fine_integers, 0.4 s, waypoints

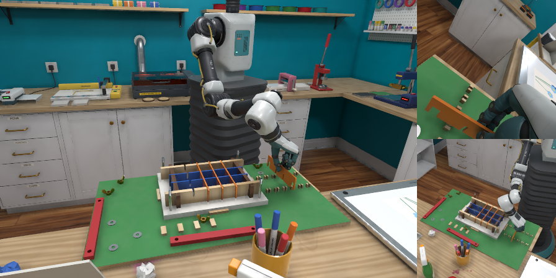R 528 -193 77, 0 0 -100, 34 94 0, 0, tips 14 40 125, 23 54 126, 6 54 125, -10 40 61, -21 39 55. Base. Camera 1050 -858 522, -76 52 -39, 56 83 2
52837,-19280,7731,-5395,-30937,69,0,1439,4022,12455,2336,5360,12608,613,5437,12514,-961,3971,6070,-2075,3925,5459,0,0,0

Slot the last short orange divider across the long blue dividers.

51367,-22481,15147,-5394,-30915,-17,11,1677,5878,11765,2116,4340,12188,555,4635,12119,-964,4029,5808,-2092,4032,5224,-3,-17,-1
